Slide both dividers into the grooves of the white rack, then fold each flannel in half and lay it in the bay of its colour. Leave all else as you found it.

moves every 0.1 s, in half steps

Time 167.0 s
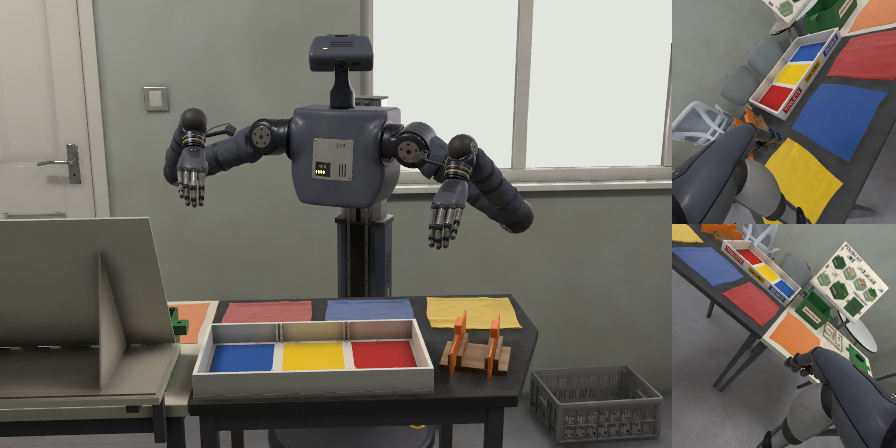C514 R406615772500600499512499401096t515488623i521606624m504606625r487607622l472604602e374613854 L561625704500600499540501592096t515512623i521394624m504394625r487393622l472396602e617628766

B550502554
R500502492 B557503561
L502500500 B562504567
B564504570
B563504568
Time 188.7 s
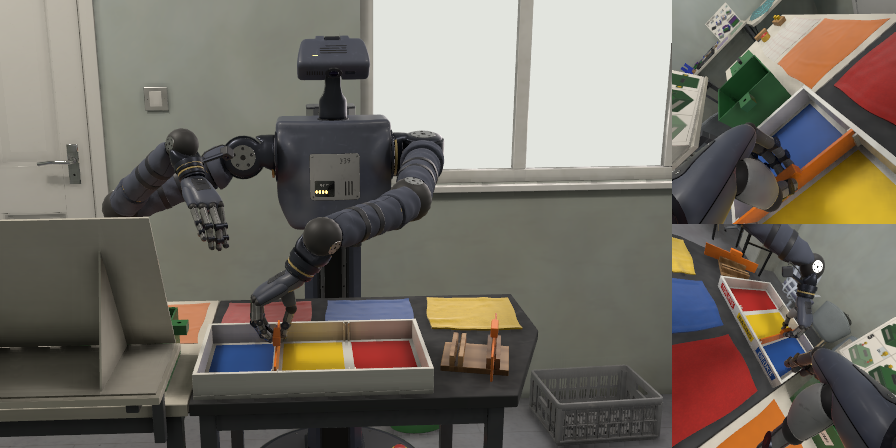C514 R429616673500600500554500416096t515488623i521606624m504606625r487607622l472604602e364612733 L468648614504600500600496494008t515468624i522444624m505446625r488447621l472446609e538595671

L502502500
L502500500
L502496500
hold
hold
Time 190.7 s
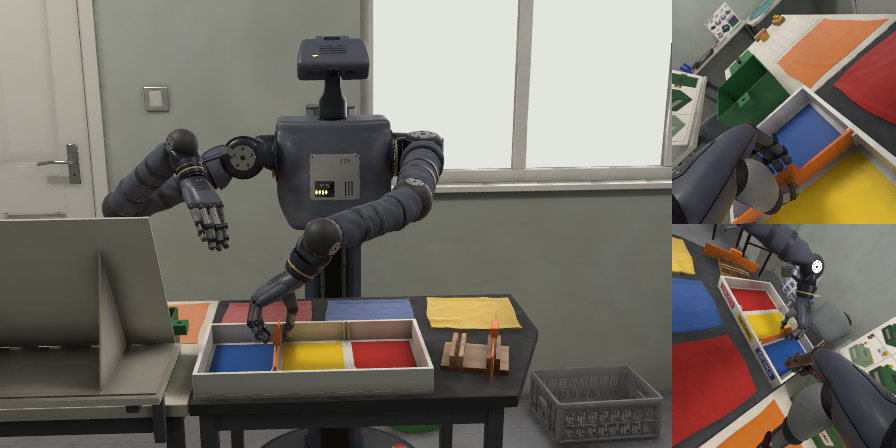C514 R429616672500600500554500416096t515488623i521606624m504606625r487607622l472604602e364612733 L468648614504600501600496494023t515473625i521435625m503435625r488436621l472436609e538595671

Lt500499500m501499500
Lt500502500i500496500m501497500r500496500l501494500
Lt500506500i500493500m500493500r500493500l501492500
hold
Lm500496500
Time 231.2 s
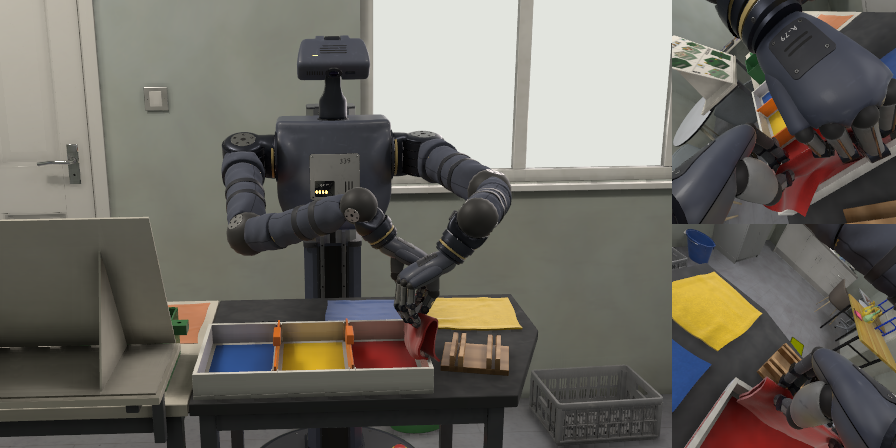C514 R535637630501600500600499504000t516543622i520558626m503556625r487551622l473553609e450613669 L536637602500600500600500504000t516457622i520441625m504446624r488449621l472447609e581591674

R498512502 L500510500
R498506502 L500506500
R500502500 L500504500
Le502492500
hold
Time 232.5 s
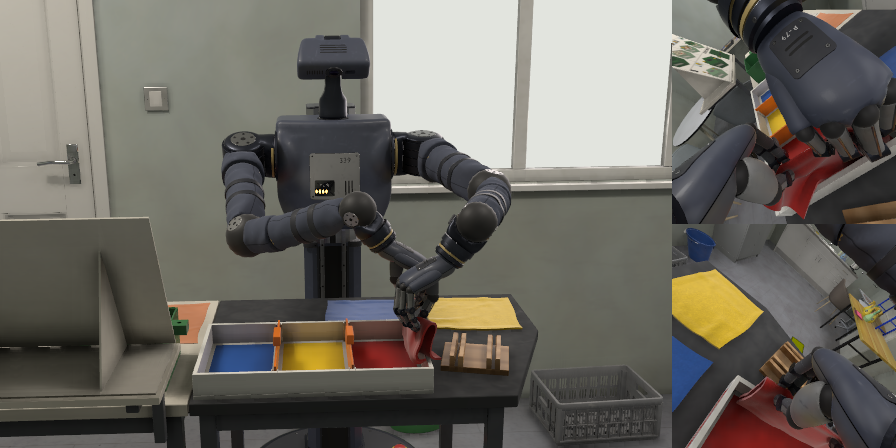C514 R535638630501600500600499504000t516543622i520558626m503556625r487551622l473553609e449614670 L535638602500600500600500504000t516457622i520441625m504446624r488449621l472447609e581591674

R490510501 L490510501
R486512501 L486510501
R484512501 L484510501
R484508501 L482510499
R482508499 L482508499
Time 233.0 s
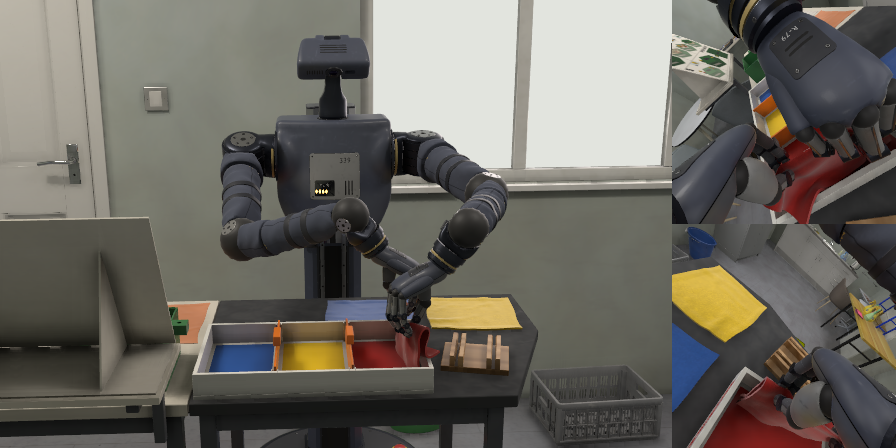C514 R531641630501600500600499504000t516543622i520558626m503556625r487551622l473553609e446616670 L531641602500600500600500504000t516457622i520441625m504446624r488449621l472447609e580593674

R482506499 L482506499
R482506501 L482508499
R482508501 L482508499
R482512499 L482508499
R484512499 L482508499
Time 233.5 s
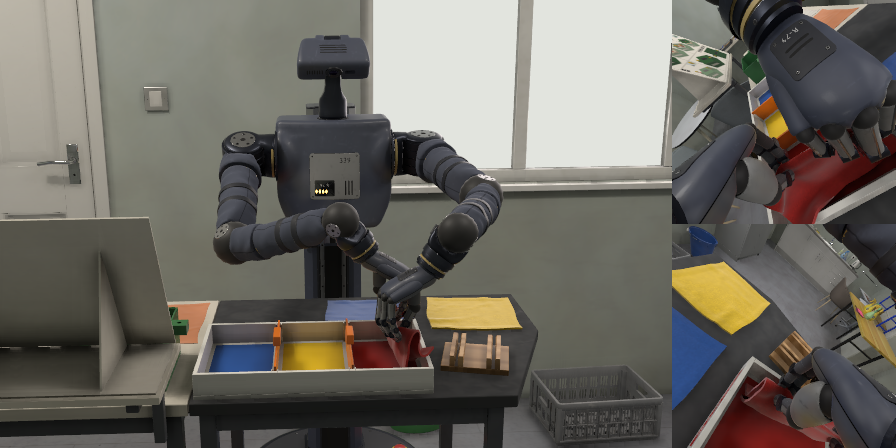C514 R526644630501600500600499504000t516543622i520558626m503556625r487551622l473553609e442618671 L527643602500600500600500504000t516457622i520441625m504446624r488449621l472447609e577594673

R484510499 L484510497
R484510499 L484510497
R484512499 L484512499
R486512501 L486514501
R486514501 L486514499
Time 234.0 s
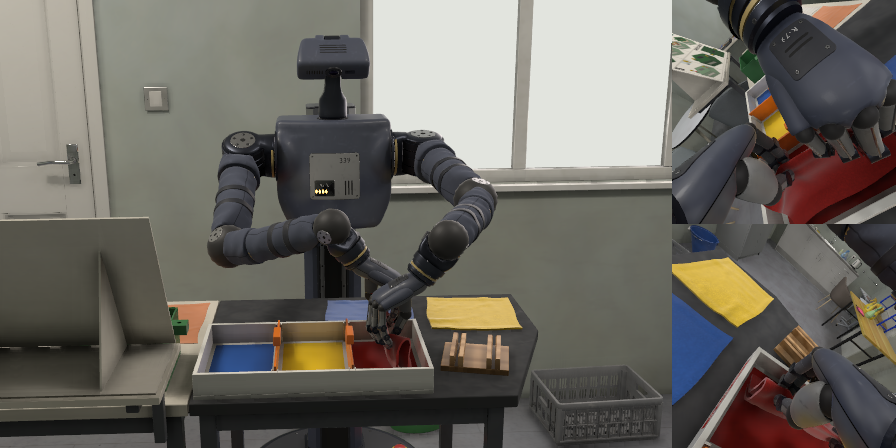C514 R522647630501600500600499504000t516543622i520558626m503556625r487551622l473553609e439621672 L523647602500600500600500504000t516457622i520441625m504446624r488449621l472447609e574596673

R486514501 L486514499
R486514501 L488516499
R488514501 L488516499
R488516499 L488514499
R490514499 L490512499
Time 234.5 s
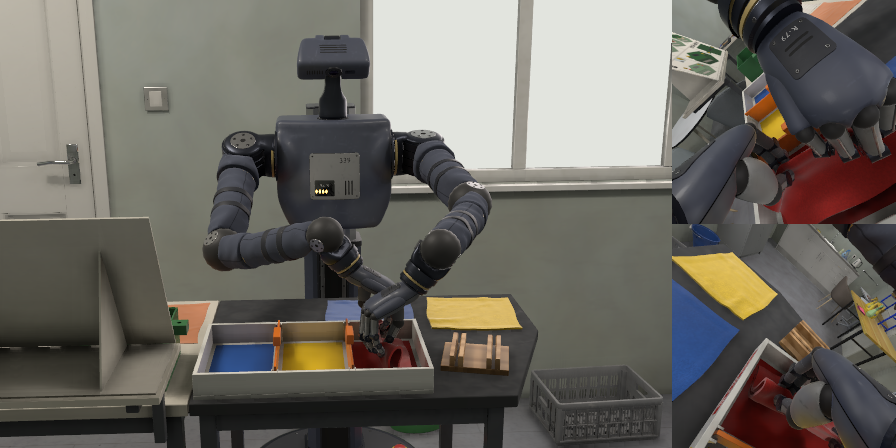C514 R519651630501600500600499504000t516543622i520558626m503556625r487551622l473553609e436623674 L519651601500600500600500504000t516457622i520441625m504446624r488449621l472447609e571598672

R492512500 L494510500
R494510502 L494508500
R496508502 L494508500
R496504502 L496506500
L498502500
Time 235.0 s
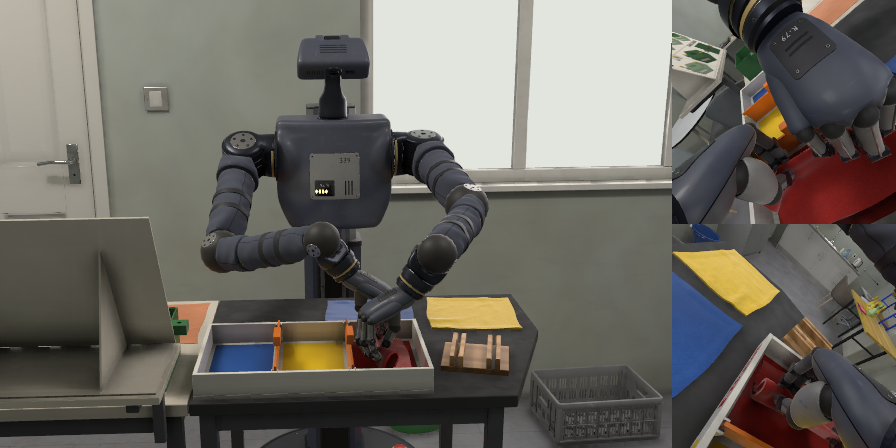C514 R517653630501600500600499504000t516543622i520558626m503556625r487551622l473553609e434624675 L518653601500600500600500504000t516457622i520441625m504446624r488449621l472447609e569599672

hold
L500500500
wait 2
R496500500 L496500500
R492500502 L494500500
R490500501t502519491i501485494m501494497r500502500l500502500 L494498500t501482492i500514495m500505498r500498500l500498500
R490498501t500503499i501495498m501500499r500506500l500506500 L494494500t500498500i500505499m500498500r500493500l500494500
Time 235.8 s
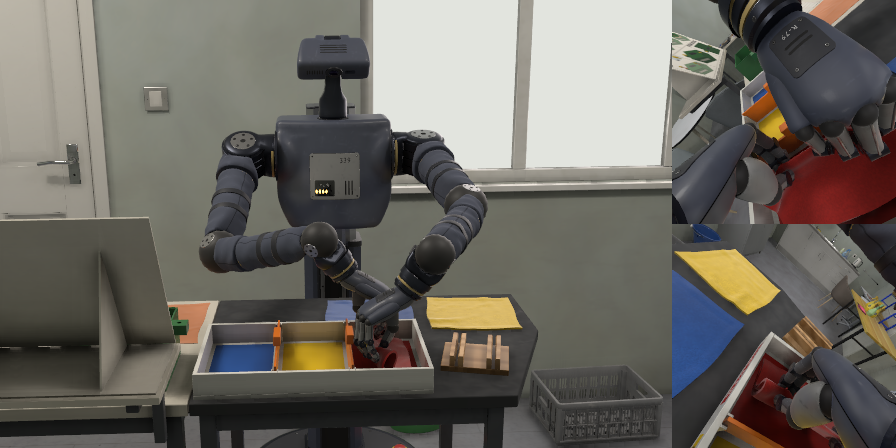C514 R516653630501600500600499504000t516542622i520558626m503556625r487552622l473553609e433624675 L517653601500600500600500504000t517457622i521441625m504446624r488449621l472447609e568599672

R490496499t499488502i501505500m501507500r500509500l500509500 L496492500t499510502i500498500m500493501r500489500l500490500
R492496500t498490502i500502499m501504500l500506500 L496492500t498511502i500498500r500492500l501493500
R494494500t499482501i500509499m500510500r501508499l500509500 L498494500t498514502i500495500m500492501r500493500l500493500
R496492500t500493501i500504500m500503500r500505500l500506500 L498494502t499508501i500496500m500496500r500497500
R494490500t500493500i500507500m500507500r500508500l500508500 L498490502i500496500m500496500r500496500l500495500
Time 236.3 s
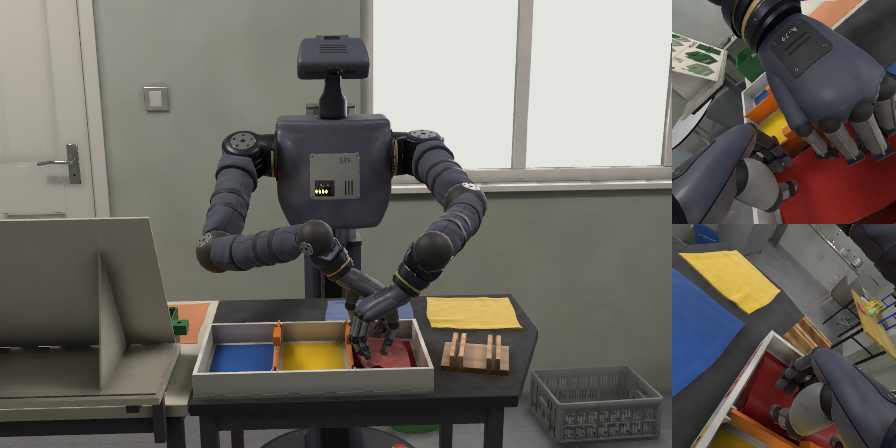C514 R514652630501600500600499504023t515527624i521565625m504566625r488564621l473565609e432624675 L516651601500600500600500504019t515471625i521437625m504436626r488437621l472436609e568598672

R494488500l500506500 L494486500t500502500i500497500r500497500l500496500
R492484500t500497500i500505500m500505500r500506500l500506500 L490484499m500498500r500497500l500496500
R490480499t500497500 L488482499t500503500i500497500m500497500r500496500l500496500
R488476499t500497500i500503500m500503500r500503500l500504500 L488476499i500497500m500497500
R490472499t500496500i500503500m500503500r500503500l500504500 L490472498t500503500i500497500m500497500r500497500l500497500
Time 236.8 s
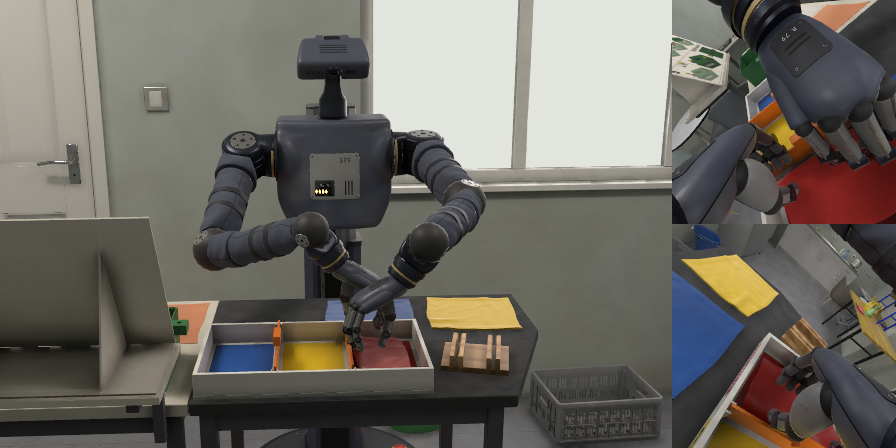C514 R512647630501600500600499504032t515523624i521571625m504571625r488571622l472573609e430622674 L514647601500600500600500504026t515474624i521433625m504433625r488432621l472430609e567596671

R494464500r500503500 L492468500t500503500i500497500m500497500r500497500l500497500
R496460500t500497500i500503500m500503500r500503500l500503500 L494466500t500503500i500497500m500497500r500497500l500497500e502476496
R498466502e497480488 L498468500t500504500i500497500m500497500r500497500l500497500
R500474500 L502474500
R500484500r500501500 L500484502
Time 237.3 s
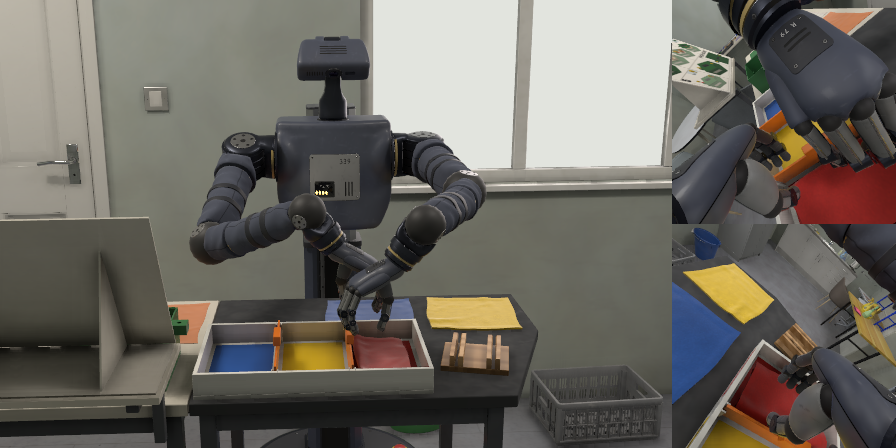C514 R510638629501600500600499504040t515520624i521574625m504575625r487575622l472577609e429618672 L512638601500600500600500504035t514478624i521428625m504428625r488428621l472426609e567591670

Lm500499500
hold
hold
L506498502
R496498502t500499500i500501500 L512494505i500499500r500499500l500499500
R490494507 L522490509500502500500
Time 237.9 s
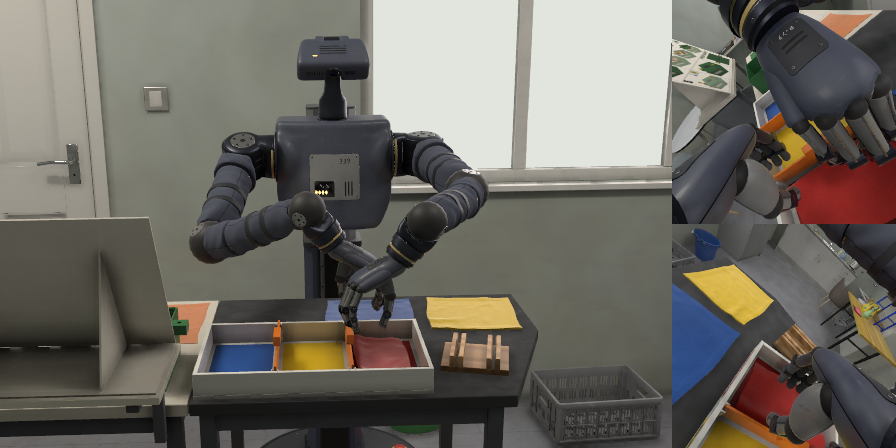C514 R510638630501600500600499504040t515519624i521575625m504575625r487575622l472577609e429618672 L513637601500600500600500504036t514479624i521428625m504428626r488427621l472426609e569590671

R485490511500502500500m500501500r500501500l500501500 L531484514t501501500i500498500m500499500r500499500l500498500
R481488515 L541478520500502500500i500499500
R479488517500504502500t500498500i500501500m500502500l500502500 L551476529500504500500t500502500i500498500m500498500r500498500l500498500
R477490519m500501500r500501500 L558482539i500499500
R477494523500502500500i500502500m500501500r500501500 L564490547500504500500t500502500i500498500m500498500r500498500l501498500
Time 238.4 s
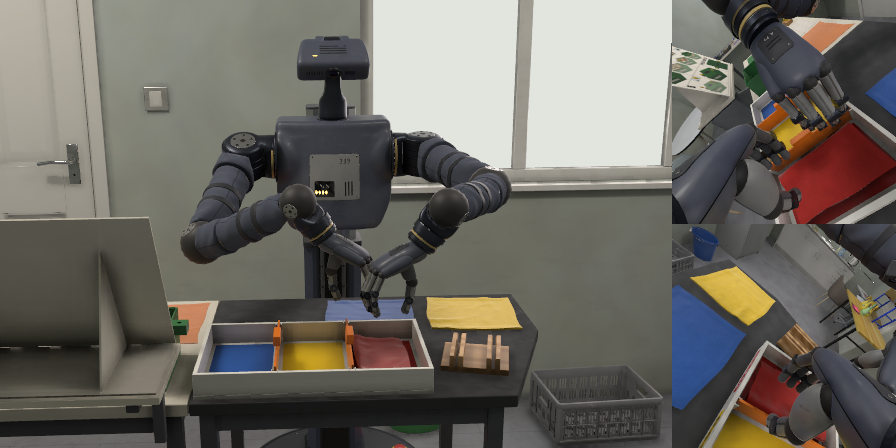C514 R505635634500600500600500501043t514518624i521576625m504577625r487576622l472579609e423618673 L525632608500600499600500501040t515480624i521426625m504426626r488425621l472423609e584590675

R479498525 L565498555
R481502527t501499500m500501500r500502500l500501500 L563502563t500502500i500498500m500498500r500498500l500498500
R481504527 L558502573i500499500l500499500e585502556
R483504529t500498500i500501500m500502500l500502500 L552500579t500502500i500498500m500498500r500498500l500498500
R488504531m500501500 L540498582i500499500l500499500
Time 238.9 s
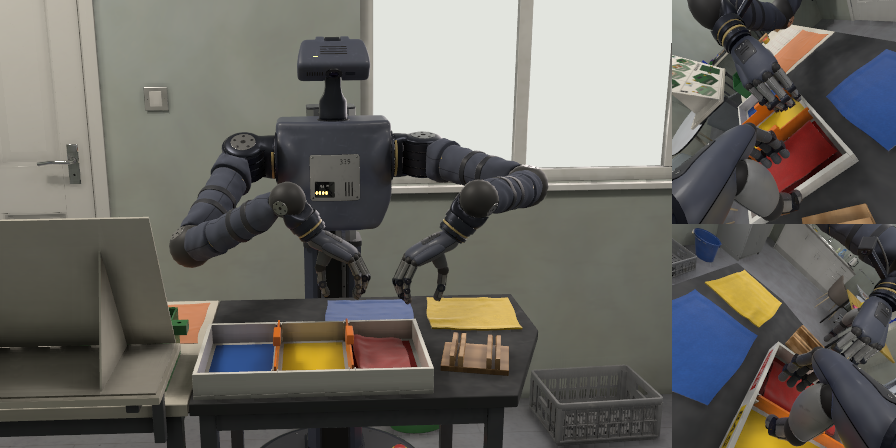C514 R500636641500600500600500501046t515516624i521577625m504578625r487578622l472580610e416622676 L542632626500600499600500500044t515483624i521423625m504423626r488423621l473421609e606591689

R494504532i500501500m500501500r500501500 L528500584t500502500i500498500m500498500r500498500l500498500
R498508532t500499500 L518504583
R500510532t500499500i500502500m500501500r500501500l500501500 L512508585t500502500i500498500m500498500r500498500l500498500
R502510534r500501500 L508512586e543496558
R504512536t500499500m500502500r500501500l500501500 L506516588t500502500i500498500l500498500e541494560
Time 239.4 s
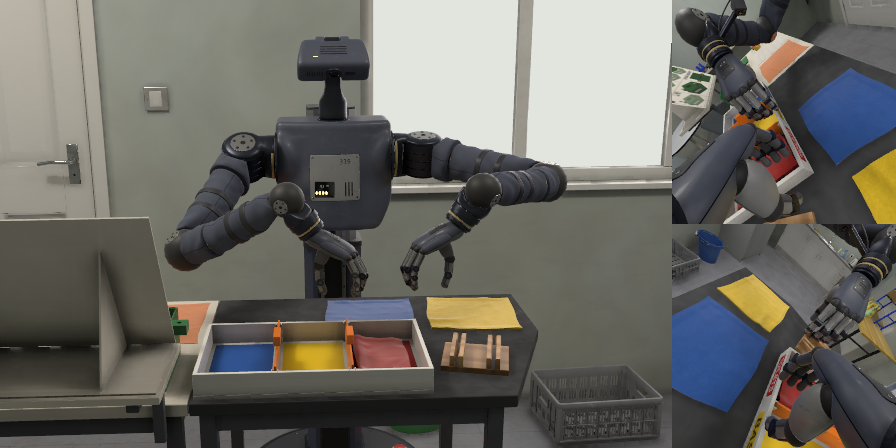C514 R499638649500600500600500501049t515515624i521579625m504579625r487579622l472582610e413625680 L546634649500600499600500500049t515485624i521421625m504421626r487420621l472418609e621592706

R506514536t500499500m500501500r500501500 L501516590i500499500r500499500l500499500e537498562
R506518534t500498500i500501500m500501500r500502500l500501500 L499516592t500502500i500499500m500499500r500498500l500499500e533500562
R508520532m500501500 L491518590i500499500e527496555
R510520531i500501500l500502500 L484522585t500502500i500498500m500498500l500499500
R515520529m500501500 L472526581l500499500
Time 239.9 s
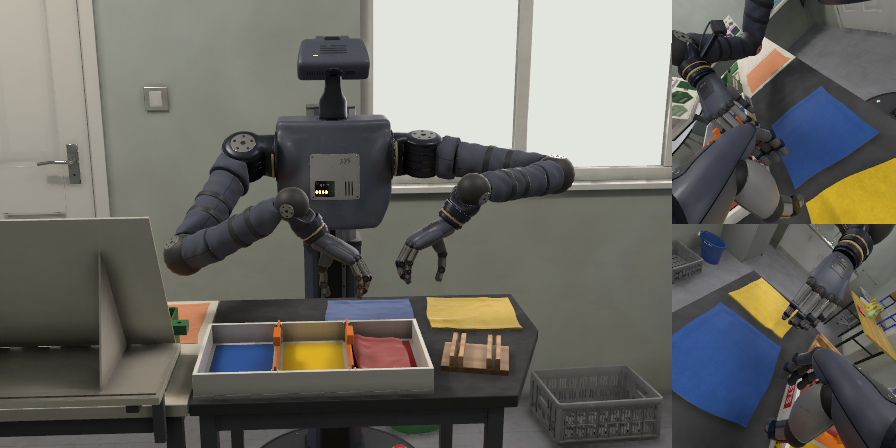C514 R501642659500600500600500501053t515513624i522581625m504581625r487581622l472583610e412629683 L545639673500600499600500500053t515487624i521419625m504420626r487418621l472417609e629591721

R520522531t500499500i499502500m500501500r500501500 L462530578r500499500l500498500
R527524529m500501500 L452532574
R531524526i500501500 L449532567
R531526522 L447532557
R529526519 L448530545
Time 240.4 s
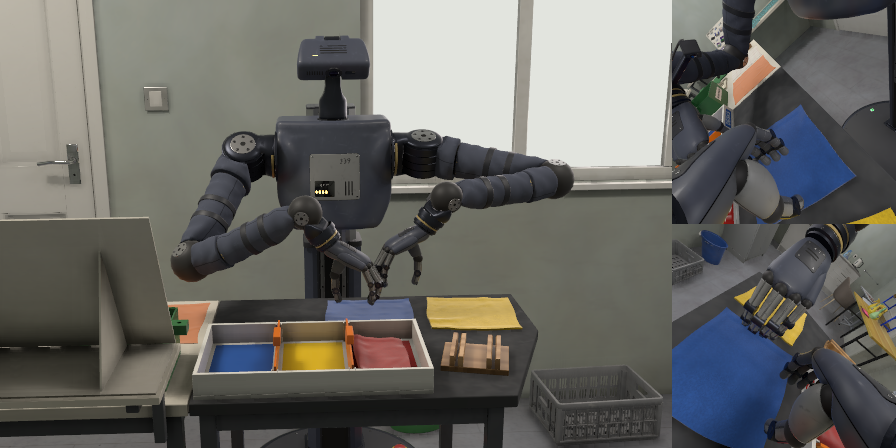C514 R508649666500600500600500501055t515512624i521582625m504582625r487582622l472584610e416633685 L533647692501600499600499500054t515488624i521418625m504418626r487418621l472415609e629595721

R529524517 L448526533
R529520513 L449524523e474524455
R524520509 L455524514
R520518505 L466522506
R516516503 L474520503
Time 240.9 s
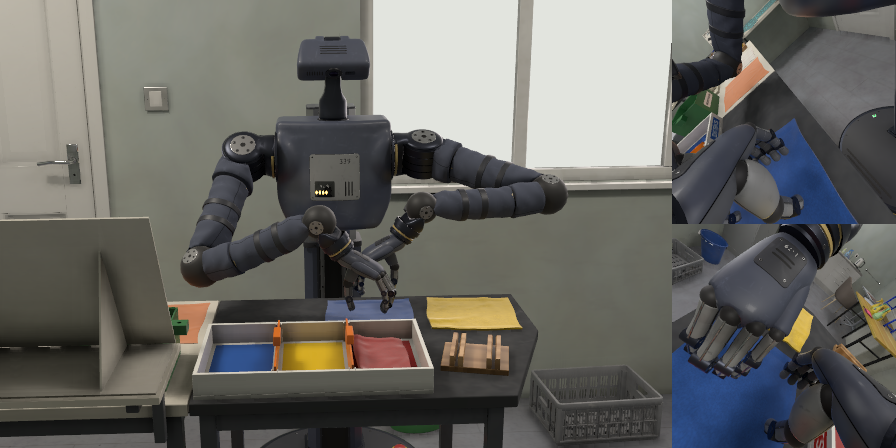C514 R515655669500600500600500501055t515512624i521582625m504582625r487582622l472584610e421636685 L520654697500600500600500500054t515488624i521418625m504418626r487418621l472415609e622602711

R510516501 L482520501
R506512500 L488514499
R504508500 L494508500
L498504502
hold
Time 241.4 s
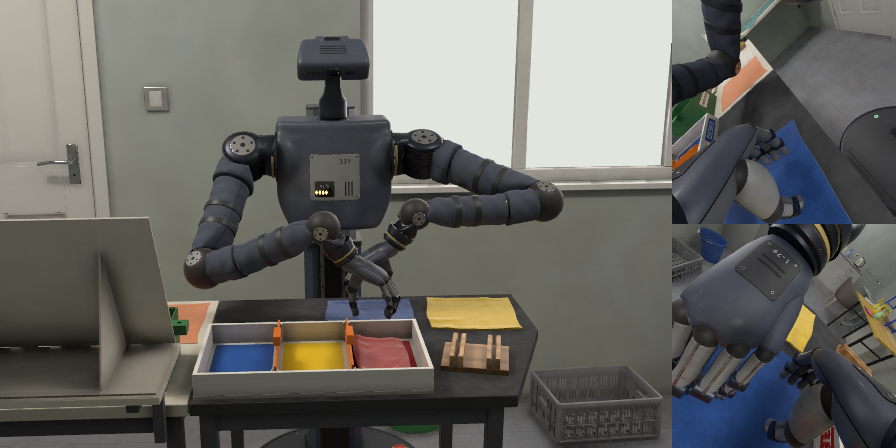C514 R517657669500600500600500501055t515512624i521582625m504582625r487582622l472584610e422637686 L517657697500600500600500500054t515488624i521418625m504418626r487418621l472415609e620605708

L500500500
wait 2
R500504502 L498504500
R500510502500502500500 L498508500
R500514502 L498512502
R500514502 L498514500502498502500
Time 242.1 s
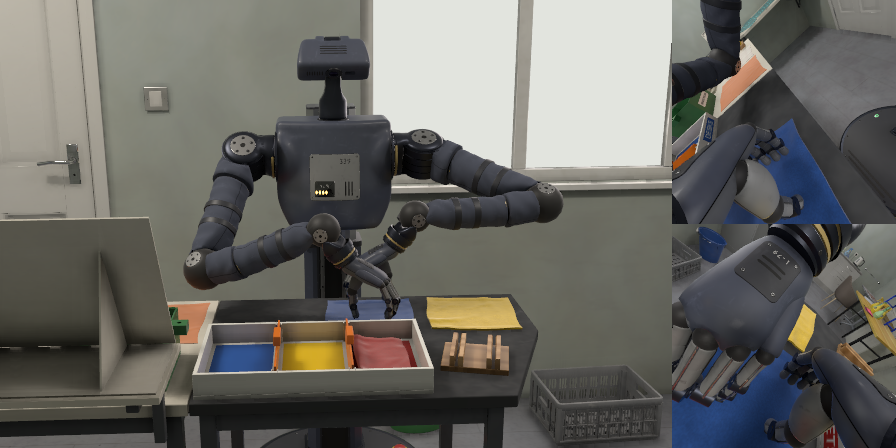C514 R517659669500600500600500500055t515512624i521582625m504582625r487582622l472584610e422638687 L517659697500600499600500500054t515488624i521418625m504418626r487418621l472415609e619606708

R500514502 L500514500
R498512500 L500512500
R498510500 L500510500
R500506500 L500506500
R500504500 L500504500m500499500
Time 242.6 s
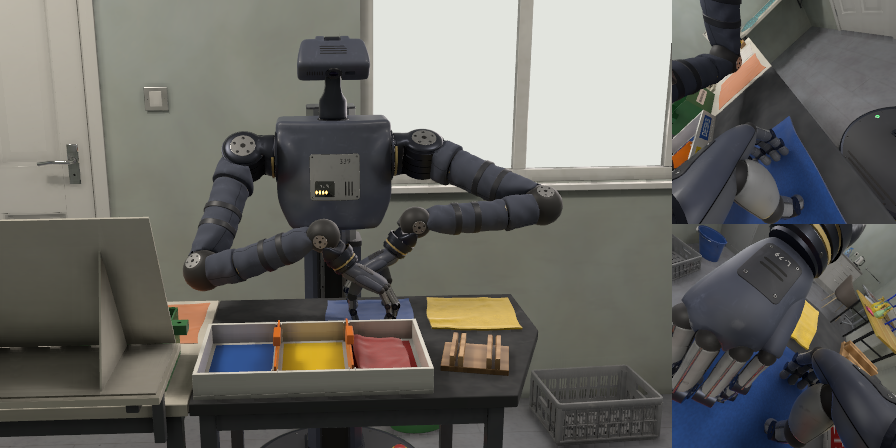C514 R517662670500600500600500500055t515512624i521582625m504582625r487582622l472584610e421639688 L517662697499600500600501501054t515488624i521418625m504419626r487418621l472415609e619608709

R500504502 L500504500
Lt501501500
Rt501499500m500501500 Lm500499500
Li500499500
Rt501500500r500497500l500497500 Lt501500500i499500500r500503500l500504500
Rt501507500i500496500m500498500r500494500l500494500 Lt501493500i500503500m500502500r500506500l500507500
Rt501514499i500493500m500497500 Lt501486499i500507500m500504500
Rt502519498i500490500m500495500 Lt501481498i500509499m500505499
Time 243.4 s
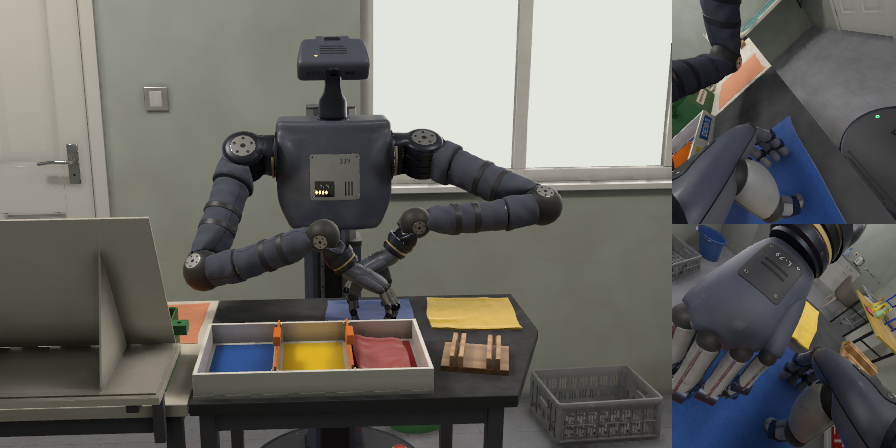C514 R517662670500600500600500500049t515516624i521580625m504581625r487577622l472579610e421639688 L517662697499600500600501501050t515485624i521420625m504419625r487422621l472421609e619608709

Rt502520496i499489499m500493499r500497500l500497500 Lt501480497i500511499m500507499r500503500l500503500
Rt501516496i500489498m500492499r500495500l500495500 Lt501485497i500511499m500508499r500506500l500505500
Rt500507499i500492499m500493500r500493500l501493500 Lt501494499m500507500r500507500l500507500
Rt499499501i500497500r500494500l501494500 Lt500500501m500506500r500507500l500507500
Rt499495502m500497500r500495500l500496500 Lt500504501i500502500r500505500
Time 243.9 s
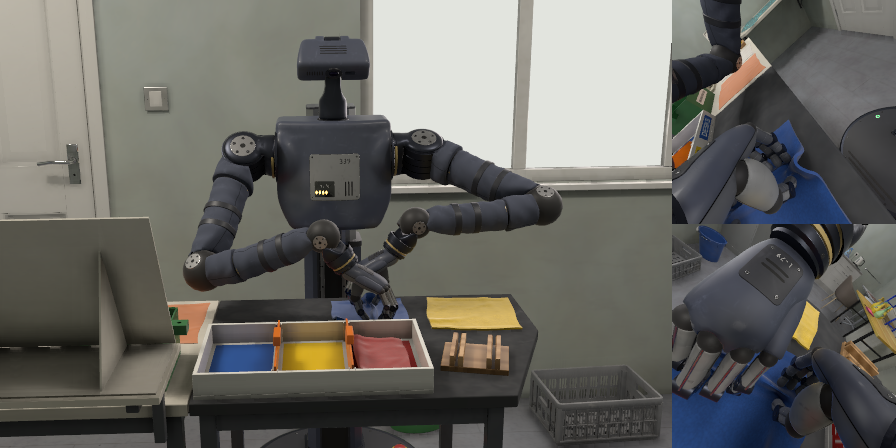C514 R517662670500600500600500500021t516535621i521568624m504573625r487570622l473572610e421640688 L517662697499600500600501501021t516466622i521432625m504428625r487430621l472429609e619608709

Rt499494502i500501501m500498500r500499500l500499500 Lt500505501i500499500m500502500r500502500l500501500
Rt499491502i500503501m500499500r500502500l500502500 Lt499508501i500497500m500499500r500497500l500497500
Rt499490502i500504501m500500501r500505500l500504500 Lt499510502i500496501m500498501r500495500l500495500
Rt500491501 Lt499509502i500496501r500495500
Rt500492501i500505500 Lt500508501i500496501m500498501
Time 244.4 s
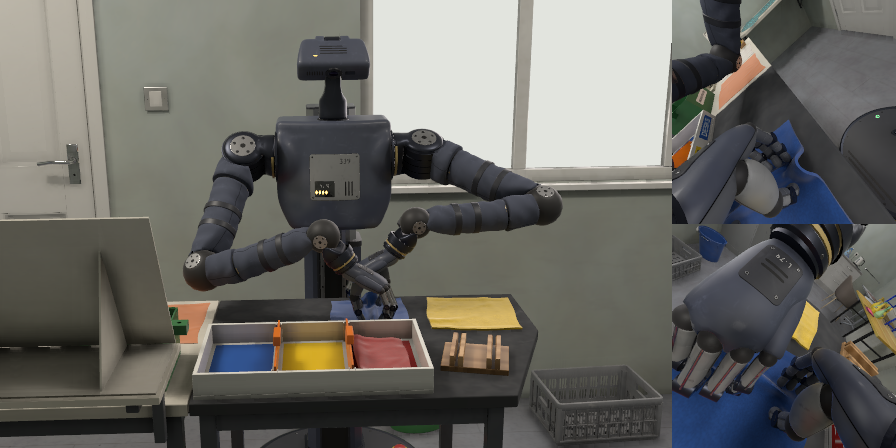C514 R517662670500600500600500500031t515525624i521570625m504572625r487572622l472574610e421639688 L517662697499600500600501501030t515475624i521430625m504429625r487428621l472426609e619608709

Rt500497501i500501500r500497500l500498500 Lt500502501i500499501m500499501r500502500l501502500
Rt500500501m500499500 Lm500501500
Rt500507499i500496500m500498499r500493500l500494500 Lm500500501l500503500
Rt501513497i500493499m500496499 Lt501494499i500503499m500502500r500506500l500506500
Rt501520495i500490498m500494499l500496500 Lt501489497i500506498m500504499r500506500l500506500
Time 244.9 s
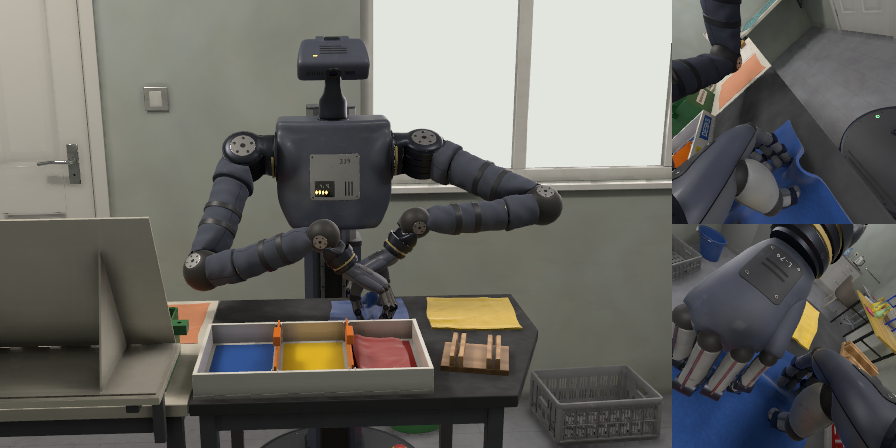C514 R517662670500600500600500500028t515527624i521569625m504571625r487567622l472569610e421639688 L517662697499600500600501501031t515476625i521430626m504429626r487431621l472429609e619608709

Rt502524492i500487496m500492498r500498500 Lt501483496i500509498m500505499
Rt502521492i500487496m500492498r500498500l500497500 Lt501482495i500510498m500506499
Rt502514494i500490497m500492498r500497500l500496500 Lt502477491i500513496m500508498r500502500l500501500
Rt501512495i499490498m500494499r500497500 Lt503479491i499513496m501509497r500503500l500503500
Rt502513494i499488497m500495499r500497500l500497500 Lt502482492i499512496m501508497r500504500
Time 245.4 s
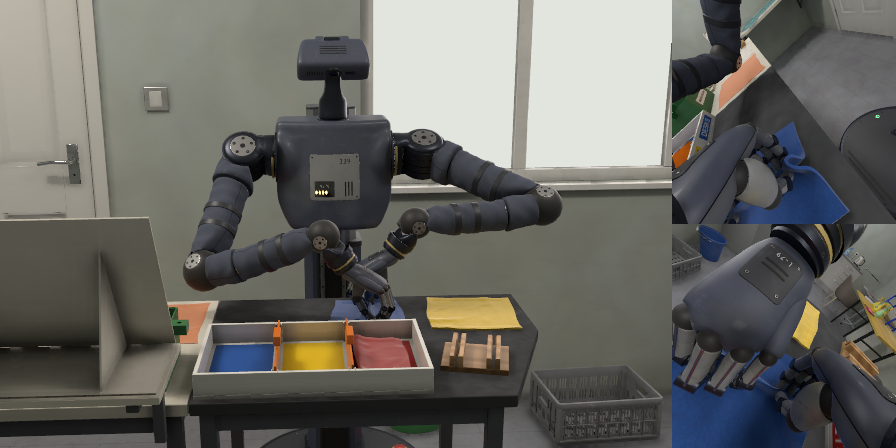C514 R517663670500600500600500500001t517545619i521560623m504561623r487563622l472564610e421640688 L517662697499600500600501501005t516457620i521440623m504436624r487437621l472435609e619608709

Rt502515493i499487496m500495499r500496500l500497500 Li499512496m500507498l500503500
Rt502516492i499486495m501495499r500496500l500496500 Lt503482492i500514496m500508498r500503500l500503500
Rt502517492i499485495m501495499 Lt503481491
Rt502518492m500495499r500497500l500497500 Lt503480491i500515495m501509498r500503500l500503500
Rt503518491i500484494 Lt503479490i499516494r500503500l500503500
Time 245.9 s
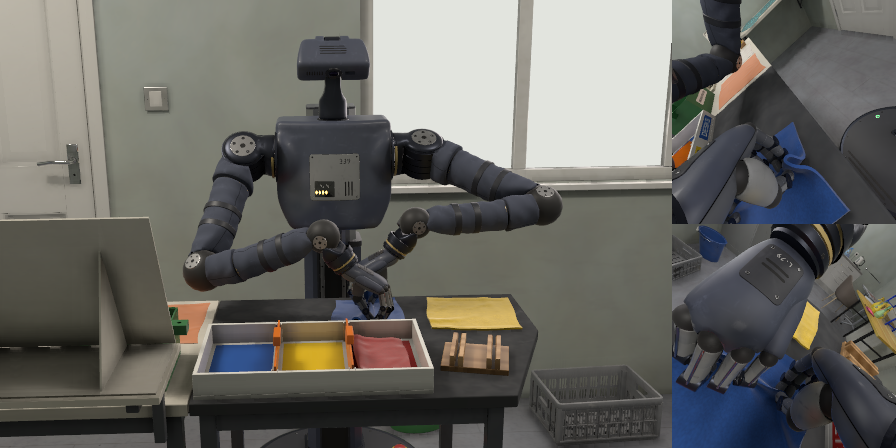C514 R517662670500600500600500500000t516546620i520560624m504558623r487558622l472560610e421640688 L517662697499600500600501501003t516457621i521440624m504438625r487440622l472439609e619608709

Rt503519491i500483494m500494498r500498500l500498500 Lm500509497r500503500
Rt503519490r500498500l501498500 Lt503478489m500510496r500503500l500502500
Ri500482494m501494498 Li499517494
Rt503520490m500493498r500498500l500498500 Lt503478489
Ri499482493 Lr500502499l500501500
R500502500t502522489i498482493 Lt503477488i499517493m501510496r500503499
Ri498481493m501493497r500498500l500498500
hold
